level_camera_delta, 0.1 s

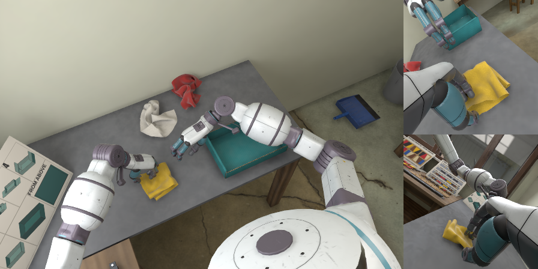R -108 1164 615, -39 88 -25, -74 -47 -48, 42, tips 21 26 153, 30 89 155, 6 89 154. L -281 1239 551, -14 99 -9, -85 -16 -51, 32, tips 21 -32 153, 30 -84 154, 6 -85 155. Base. Camera 2007, -3 85 52, 100 4 0

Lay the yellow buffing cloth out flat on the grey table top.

R500500500500500500501t500500500i500500500m500500500 L500501500501500498501t500500500m500500500 B500500500
